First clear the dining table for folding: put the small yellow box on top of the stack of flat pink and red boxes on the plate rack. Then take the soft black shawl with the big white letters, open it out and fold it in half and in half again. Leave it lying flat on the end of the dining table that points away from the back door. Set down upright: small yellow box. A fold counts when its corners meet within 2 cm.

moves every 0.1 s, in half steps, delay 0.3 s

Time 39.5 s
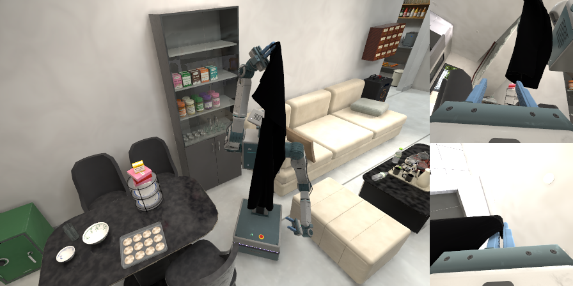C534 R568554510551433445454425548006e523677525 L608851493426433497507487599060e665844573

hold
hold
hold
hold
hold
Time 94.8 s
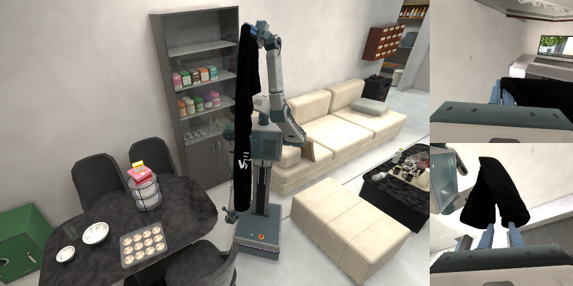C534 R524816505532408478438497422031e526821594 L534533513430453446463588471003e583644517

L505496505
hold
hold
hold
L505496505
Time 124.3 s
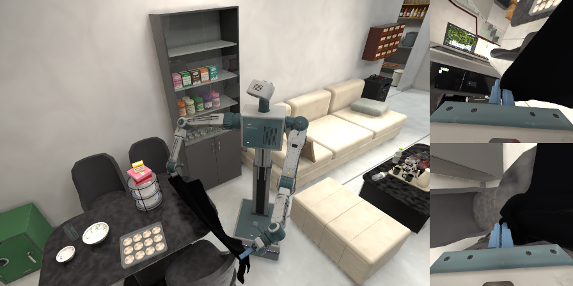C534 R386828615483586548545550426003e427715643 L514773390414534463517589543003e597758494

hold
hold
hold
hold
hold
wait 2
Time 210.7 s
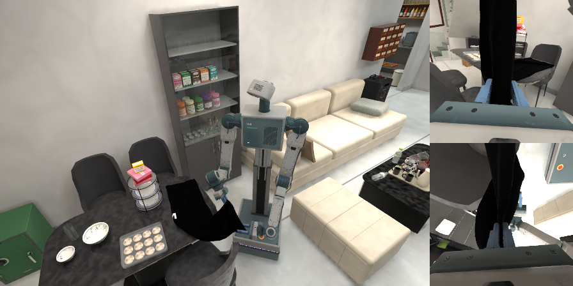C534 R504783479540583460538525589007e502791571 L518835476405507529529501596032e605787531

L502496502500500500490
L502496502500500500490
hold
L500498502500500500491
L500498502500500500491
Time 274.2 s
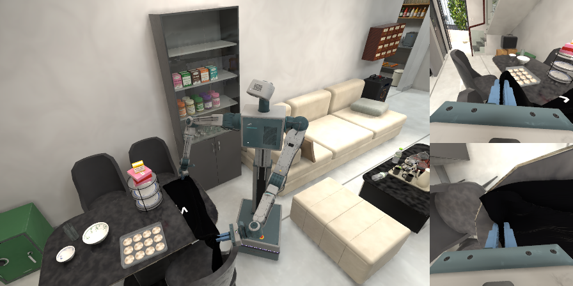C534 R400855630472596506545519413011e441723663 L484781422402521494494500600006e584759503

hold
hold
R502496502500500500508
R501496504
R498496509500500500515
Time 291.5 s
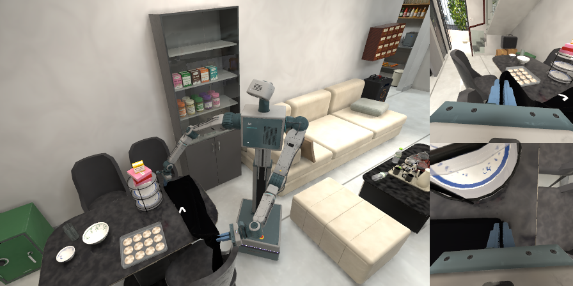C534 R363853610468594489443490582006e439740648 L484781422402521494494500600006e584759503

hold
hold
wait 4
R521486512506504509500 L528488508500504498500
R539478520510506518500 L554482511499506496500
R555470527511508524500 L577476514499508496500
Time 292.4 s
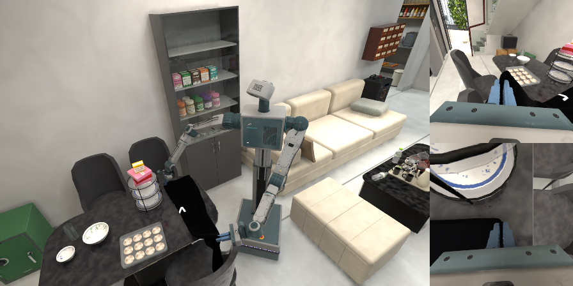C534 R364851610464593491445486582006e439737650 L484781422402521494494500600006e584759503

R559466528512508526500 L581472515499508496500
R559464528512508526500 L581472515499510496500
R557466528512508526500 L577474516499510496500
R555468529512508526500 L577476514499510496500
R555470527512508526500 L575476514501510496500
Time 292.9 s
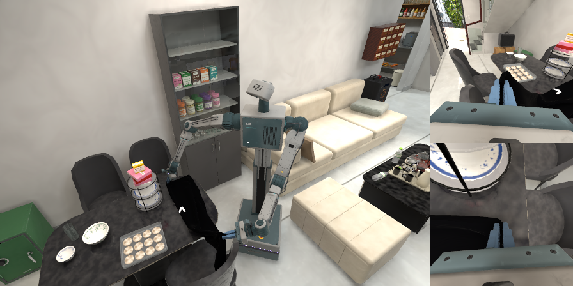C534 R370848613455589498450476583006e438728655 L492779424403523497498501600006e589765506

R557470526512508526500 L577474514501510496500
R559472528511506524500 L579474515499508496500
R561476527509506521490 L581474515499508496500
R563482525508506517500 L579474515499510496500
R564488523505504513500 L579480513501510496500
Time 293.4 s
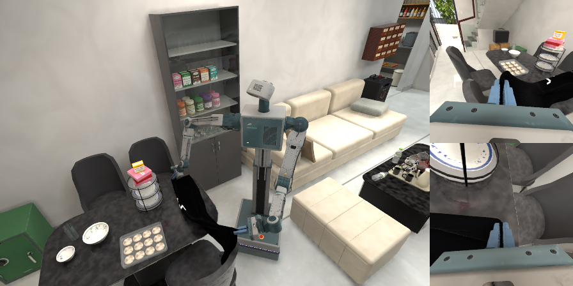C534 R383841619437577509462459583006e439722659 L510773427404527505505501600006e597771508

R566494520502502510500 L578484511499510496500
R568498520502502508500 L580488509499510496500
R567500518 L582490509499510496500
R570502519501502506500 L582494509499512496500
R567502518 L584498508499512496500
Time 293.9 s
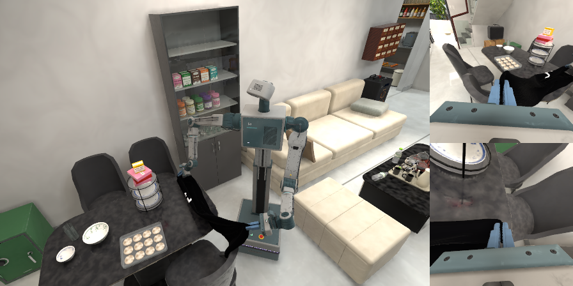C534 R396838624429568515470450581005e445725666 L527769430405531511511501599006e608775507

R570502519499502506500 L583500506499512496500
R568502520501502506500 L583500506500510498500
R570502519501502506500 L581500507500510498500
R567504518501502506500 L584500508499510496500
R567504518499502506500 L584500508499512496500
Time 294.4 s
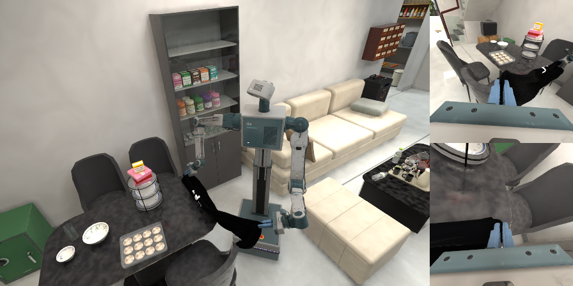C534 R411839628426566516472449582005e456731674 L545769432408534518519501598006e620776505

R567504518499502506500 L583500506499512496500
R568502520 L583500506499512496500
R568502520501502506500 L583500506499510496500
R568502520501502506500 L583498506499510496500
R569502518501502506500 L582500509500510498500
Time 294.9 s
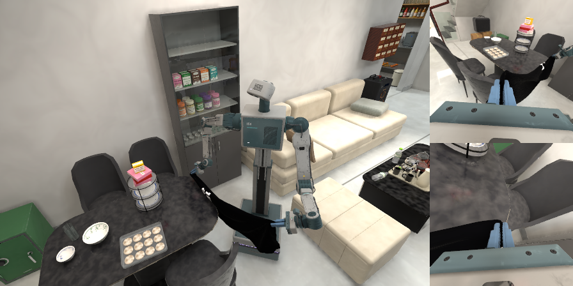C534 R424840631424563517475448582005e472737682 L560769433410537524526501597006e633775503

R567502518501502506500 L583500506500512498500
R567504518501502506500 L583500506499512496500
R568504520499502506500 L583500506499512496500
R564504519499502506500 L577500508497510497500
R544502515 L555498506
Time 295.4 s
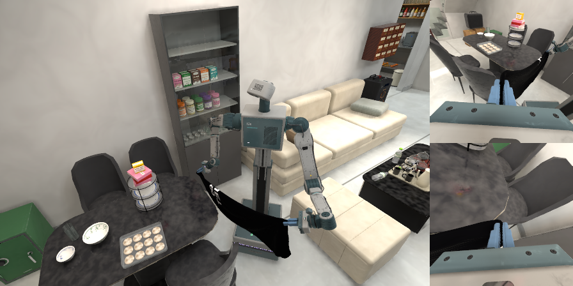C534 R440841636422560518478447582005e490742687 L580770434414540531534501594006e645774502

R523500509 L529498504
hold
hold
hold
hold
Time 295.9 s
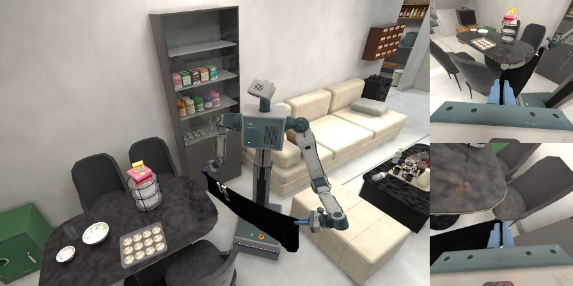C534 R452842638420557518480447582005e505744689 L594771436417542536540501592006e654771501

hold
hold
hold
hold
hold
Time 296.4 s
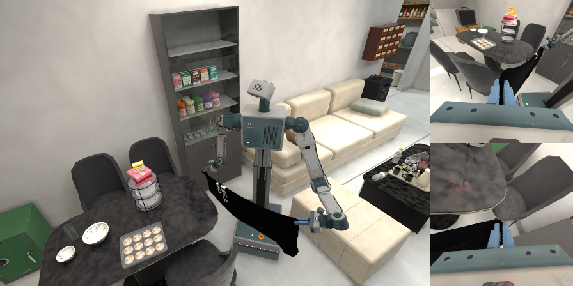C534 R452842638420558518480447582005e506744689 L593771435417542536540501591006e654771501

hold
hold
hold
hold
hold
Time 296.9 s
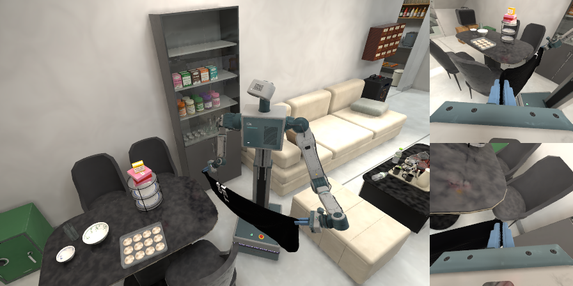C534 R452842638420558518480447582005e506744689 L594771435417542536540501592006e654771501

hold
hold
hold
hold
hold
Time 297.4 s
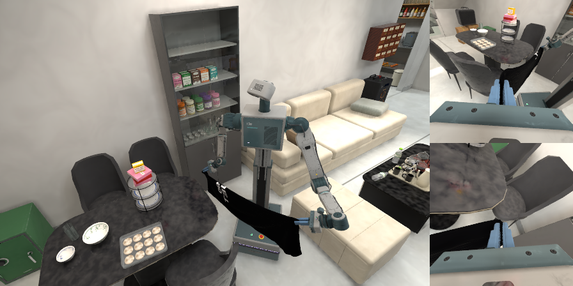C534 R452842638420558518480447582005e506744689 L594771435417542536540501592006e654771501

hold
hold
hold
hold
hold
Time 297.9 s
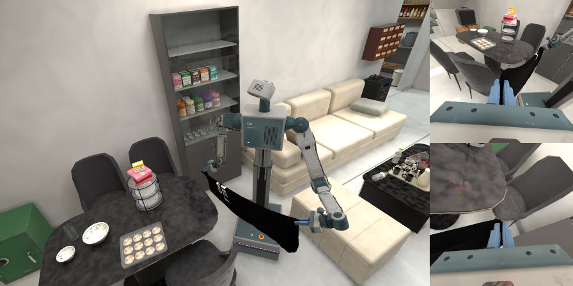C534 R452842638420558518480447582005e506744689 L594771435417542536540501592006e654771501

hold
hold
hold
hold
hold
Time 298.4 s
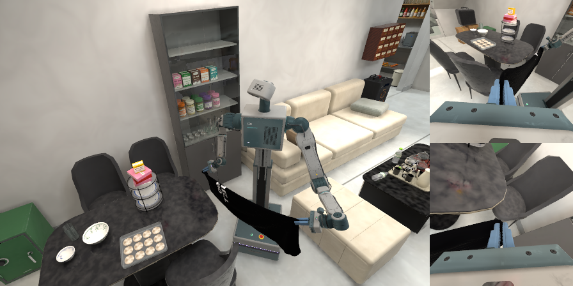C534 R452842638420558518480447582005e506744689 L594771435417542536540501592006e654771501

hold
hold
hold
hold
hold
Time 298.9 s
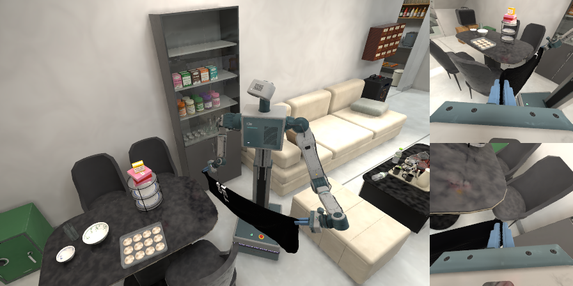C534 R452842638420558518480447582005e506744689 L594771435417542536540501592006e654771501

hold
hold
hold
hold
hold
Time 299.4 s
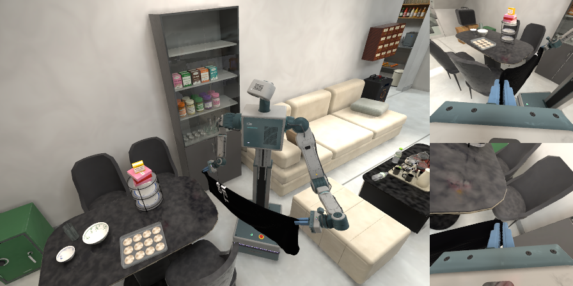C534 R452842638420558518480447582005e506744689 L594771435417542536540501592006e654771501

hold
hold
hold
hold
hold
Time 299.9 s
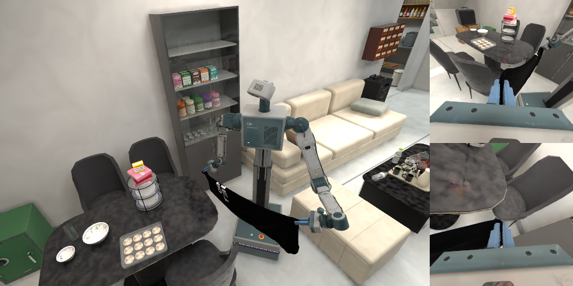C534 R452842638420558518480447582005e506744689 L594771435417542536540501592006e654771501

hold
hold
hold
hold
hold
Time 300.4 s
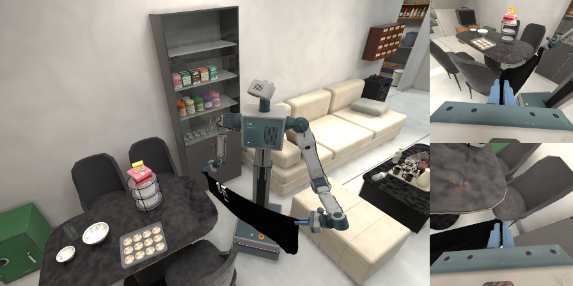C534 R452842638420558518480447582005e506744689 L594771435417542536540501592006e654771501

hold
hold
hold
hold
hold
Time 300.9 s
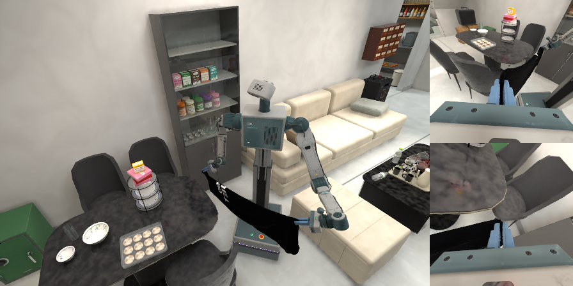C534 R452842638420558518480447582005e506744689 L594771435417542536540501592006e654771501

hold
hold
hold
hold
hold
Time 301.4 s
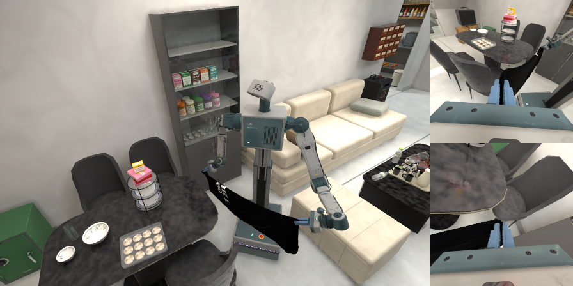C534 R452842638420558518480447582005e506744689 L594771435417542536540501592006e654771501

hold
hold
hold
hold
hold
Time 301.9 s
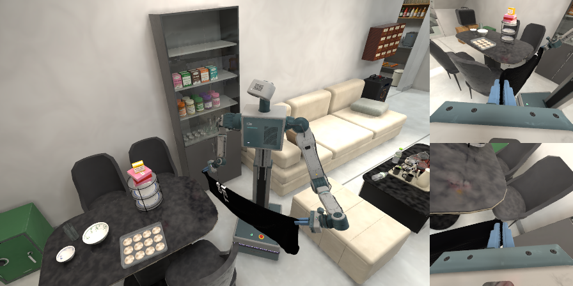C534 R452842638420558518480447582005e506744689 L594771435417542536540501592006e654771501

hold
R495500503502500500500 L499522496499498496500
R492502502502498500500 L498550490499496494500
R490502500502498498500 L495572485498496490500
R489502498502498498500 L494578483496494491500
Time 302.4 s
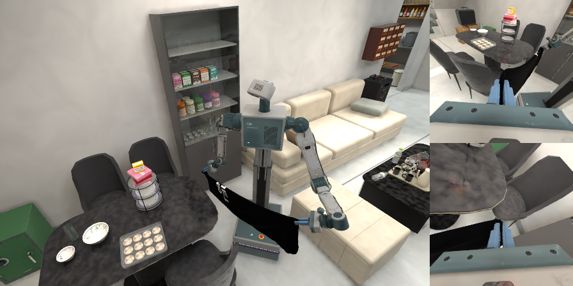C534 R452842638420558518480447582005e506744689 L594771435417543536540501592006e654771501

R487502499502498498500 L494578483496494491500
R489502498502498498500 L497578484496494491500
R490502500502496498500 L497576486496494491500
R492502500 L497576486495494489500
R490502500504498499500 L497578484495494489500
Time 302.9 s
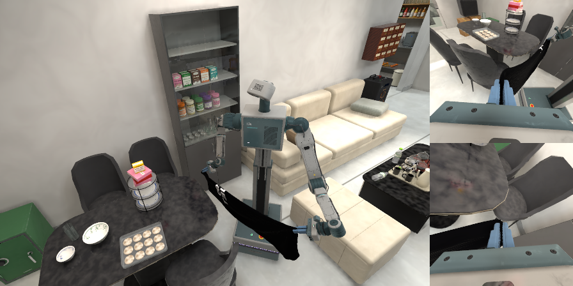C534 R450843638421559517477446581005e503744689 L592787432419549532537500593006e651773502

R489502498504498499500 L497578484495494489500
R489502498503498497500 L496578482496494491500
R489502498502496498500 L497576484496492491500
R487502495502496498500 L499570484496492491500
R482502492502496498500 L499562488496494491500
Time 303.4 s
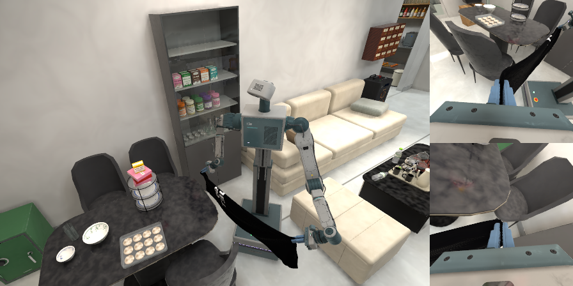C534 R448844637422560516475445580005e500744689 L591803429421555528534500594006e647774503

R474502485501496496500 L498546490496496493500
R467504481499494494500 L498532492497498495500
R461504474498494492500 L496518493497498497500
R457504471498492492500 L498508492
R452502468498492490500 L499504494499498496500
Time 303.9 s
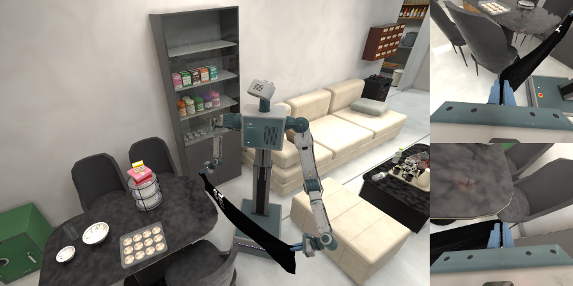C534 R444845635423562514471446579005e495744688 L590819425424561523530500595006e642774501

R452502468498492490500 L499502496
R452502468498492490500 L499502496
R452504468496492493500 L499502496498500498500
R451504466496492493500 L499502496
R453502465496492493500 L500504498498500498500
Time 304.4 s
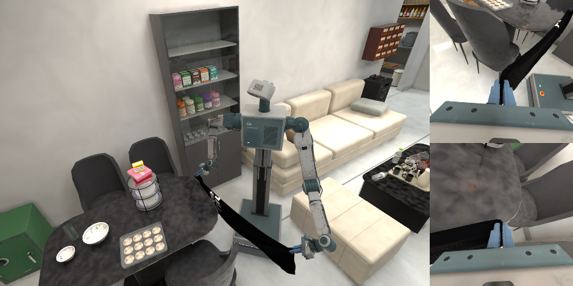C534 R434846628427568509463449578005e482742684 L589822424426563522529500596006e641773500

R455502465498492490500 L500502498500500498500
R455502463498492490500 L500502498
R455502463498492490500 L500502498
R456502460498492490500 L500504498
R457502462498490490500 L500506498
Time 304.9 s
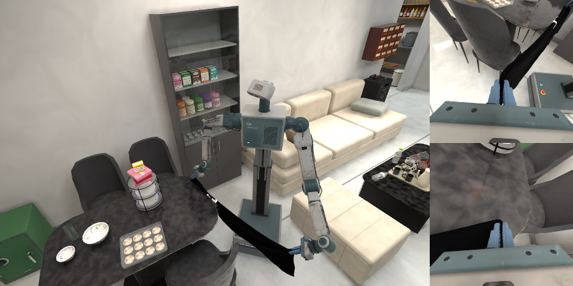C534 R424847620431572503455454577005e470740679 L589823423427564522529501596006e639772499

R456502460498490490500 L500506498500500498500
R459502462495490489500 L500506500
R458502460495492489500 L500504500
R456502460498492490500 L500504500
R459502464498492490500 L500504500498498498500
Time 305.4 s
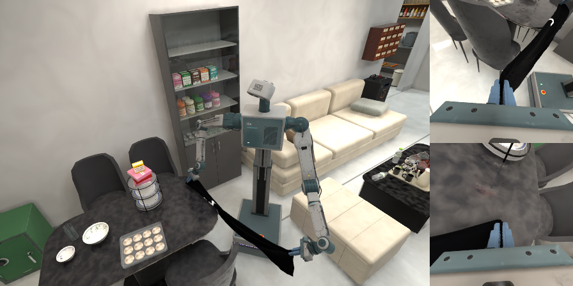C534 R415848612436577499448458574005e459739672 L588825422427565522529500596006e638771498

R472500475
R487498488
L504498501500500500500
hold
hold
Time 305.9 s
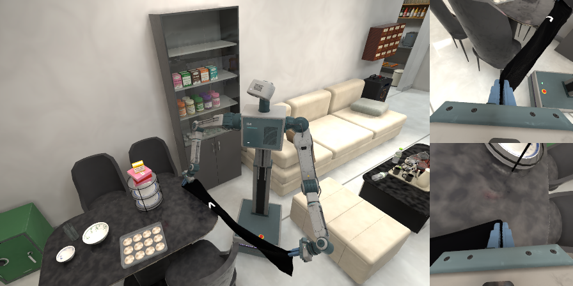C534 R406850603443582494441464572005e452737666 L587827422428566521529501596006e638771498

hold
L502496500
hold
hold
hold
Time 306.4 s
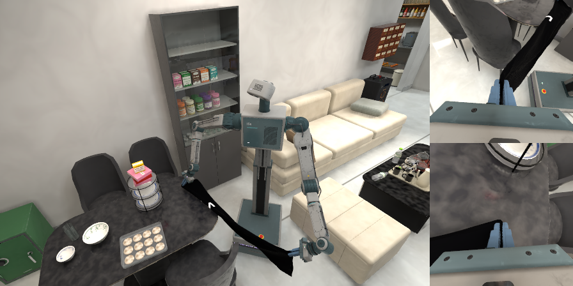C534 R405850603443582493441464572005e452737666 L588827422428566522529500596006e637771498

hold
hold
hold
hold
hold
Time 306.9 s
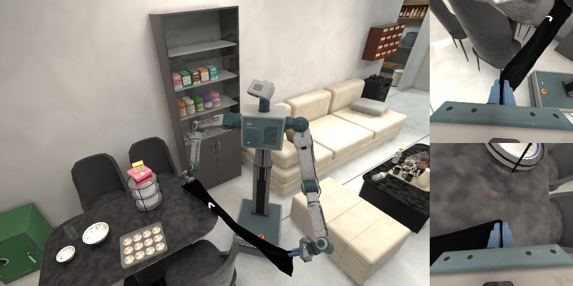C534 R406850603443582493441464572005e452737666 L588827422428566522529500596006e637771498

hold
hold
R485500489500498498500 L502496500
R470502476497496495500 L502496498500498500500
R457502464496494493500 L501496496
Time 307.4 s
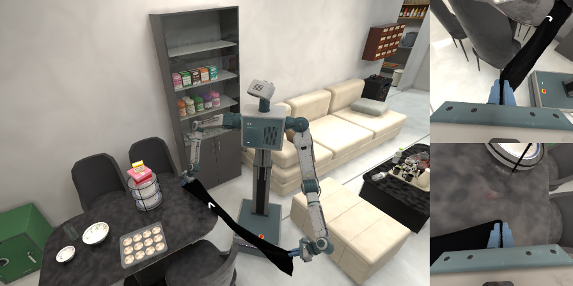C534 R406850603443582493441464572005e452737666 L588827422428566522529500596006e637771498

R455502465498494492500 L501498494500496500500
R457502462498494492500 L501498494
R457500462496494493500 L503496495500496502500
R457500464496494493500 L501496496
R460500466496494493500 L502496498498496500500
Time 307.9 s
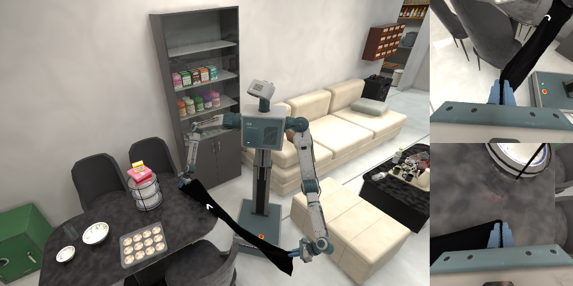C534 R398851597447584491437468571005e449739662 L587827421428566521528500596006e637771498

R462500467 L499496496
R464500469499496494500 L498496498500496500500
R467500470499496494500 L496496499
R469500470499496494500 L496496499
R469500470499496496500 L494496499500498500500
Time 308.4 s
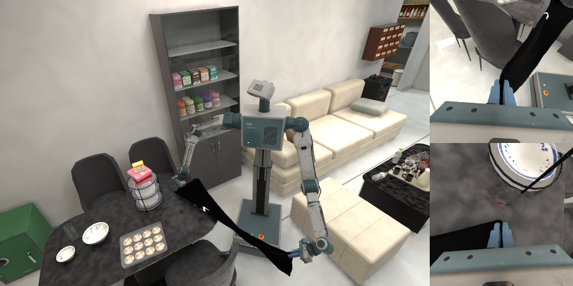C534 R389851589452587487433473569005e446742656 L587827420427566519526501597006e637771498

R469500470499496496500 L494496499
R469500472499496496500 L494496501498496500500
R469500472499494496500 L494496501
R469500472499494496500 L494498501
R472498473497496497500 L494498499500498500500
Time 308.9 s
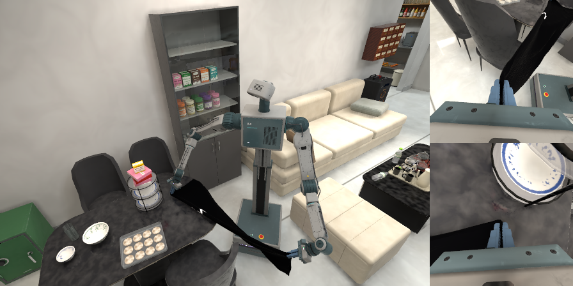C534 R382852582456589485430476567005e445747650 L585827420427566518524500597006e636771497

R480498482497498497500 L496498501
hold
R500496498 L502496502
hold
hold
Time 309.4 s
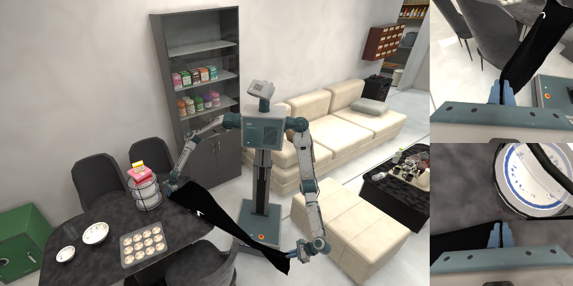C534 R376853576460590483427479565005e445751644 L583827420427566517523500597006e635771498

hold
hold
hold
hold
hold
R500496502
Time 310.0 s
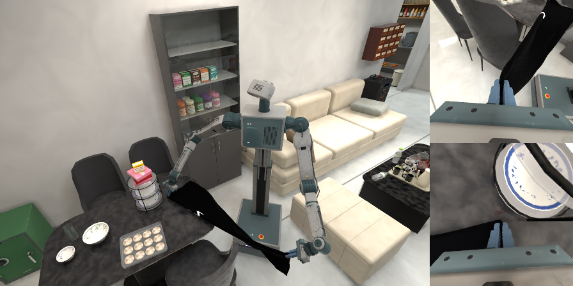C534 R376853576460590483427480565005e445751644 L583827420427566517523500597006e635771498

hold
hold
hold
hold
hold
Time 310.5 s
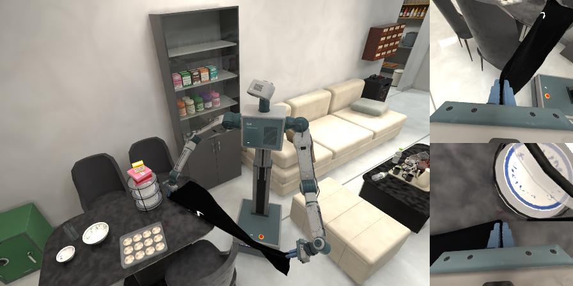C534 R376853576460590483427480565005e445751644 L583827420427566517523501597006e635771498

hold
hold
hold
hold
hold
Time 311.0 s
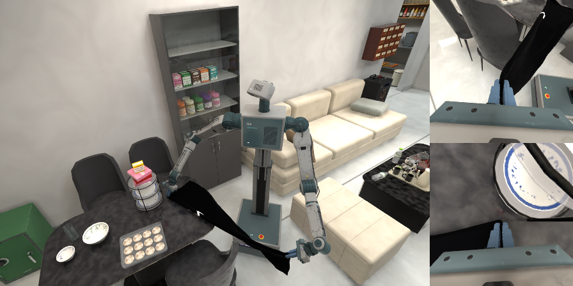C534 R376853576460590483427480565005e445751644 L583827420427566517523500597006e635771498

hold
R498498511 L486488503500496502500
R495498522500502500500 L471478506500494502500
R492500528500502498500 L459472509500494502500
R490500531500504498500 L455468510500494502500
R490500531 L455468508499494504500
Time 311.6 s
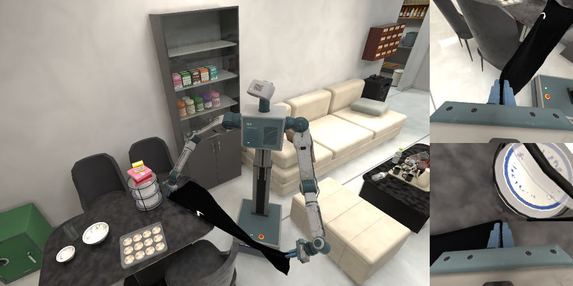C534 R376853576460590483427480565005e445751644 L583826420426566517522500597006e635772498

R490498531500504498500 L455470508499492504500
R492498530500504498500 L457472509501492504500
R492498530498504498500 L455470510501492504500
R494500530498504498500 L455470508501494504500
R492500530 L455470508500494502500
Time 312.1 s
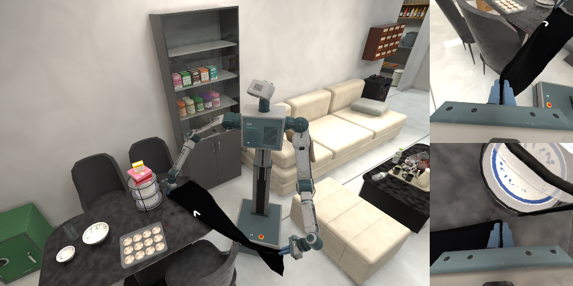C534 R373854583460590484428481567005e444749645 L572821421425564513518501598006e631775502

R492500530500504498500 L455470508500494502500
R490498529500504498500 L455470510500492502500
R490498527499504496500 L455472510501492504500
R490498527 L455472510501494504500
R490498527500504498500 L455472508499494504500
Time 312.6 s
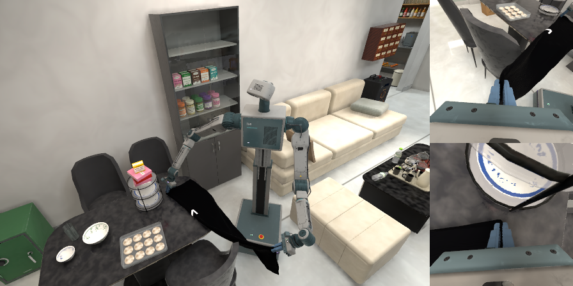C534 R371854590461591484430482569005e443747647 L561814423423563509512500599006e626777505

R491498524498504498500 L454472506499494504500
R489498523498504498500 L453472508499494504500
R489498523500504498500 L455474508501494504500
R489496523500504498500 L453472508499496506500
R489496523500504498500 L455474508499494506500
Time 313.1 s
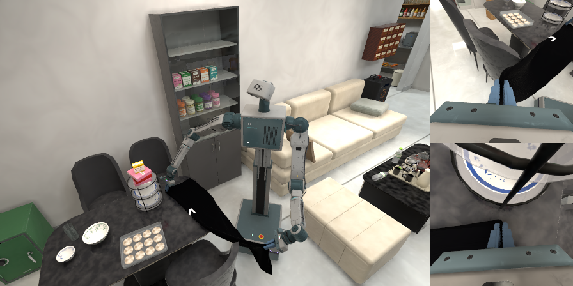C534 R368855595463591484432484571005e442745647 L551809424421561505507501600006e620778508

R488496521500504498500 L453474508
R486498521500504498500 L455474508501494504500
R486498521500506498500 L452474506501494504500
R486498521 L452474506501494506500
R488496519500504500500 L453474508499494506500
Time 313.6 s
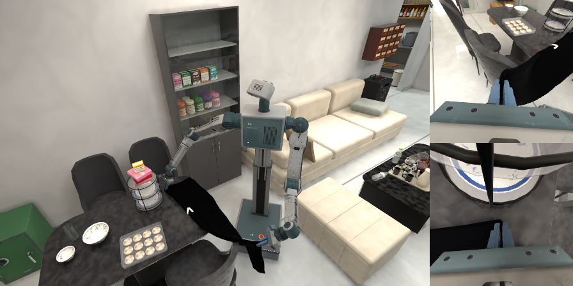C534 R365855599464592485433485573005e442744647 L540804426419559503504501600006e613778510

R488496519500504500500 L455474508
R486496521500504498500 L455474508499496504500
R488496521500504498500 L457474507501496504500
R491496514 L471482506501496504500
R497496507498502500500
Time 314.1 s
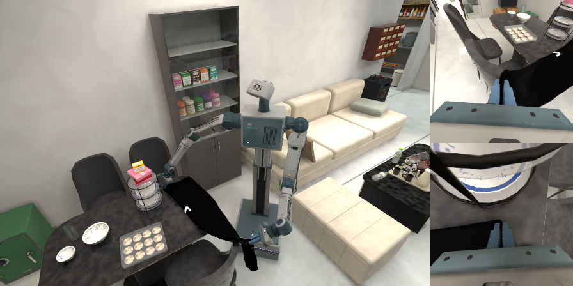C534 R362855603464592486435486575005e441745646 L530800427417556500500501600006e606777512

hold
hold
hold
hold
hold
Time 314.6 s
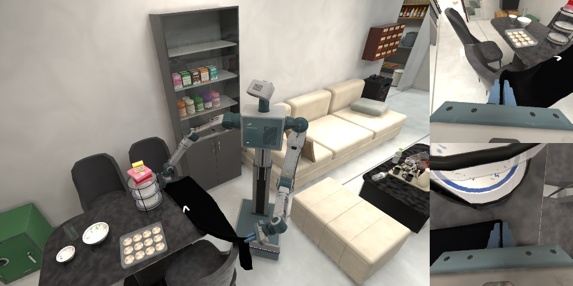C534 R360855606465593486436487576005e441745645 L524797428416554498498500600006e602777513

hold
L500498500
hold
hold
hold
